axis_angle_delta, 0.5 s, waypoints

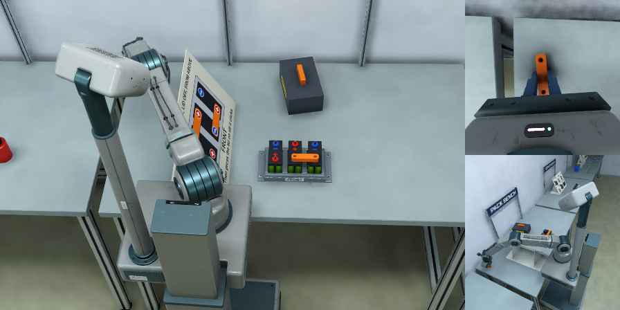R 725 325 16, 33 6 -94, 17 -99 0, 20. Base. Camera -894 -258 1660, 61 10 -79, 10 -99 -5

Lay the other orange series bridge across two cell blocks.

position: -4.3 -1.9 17.8; rotation: 0.10 -0.17 -0.98 1.0; gripper: 0.0
base: 0.0 0.0 0.0
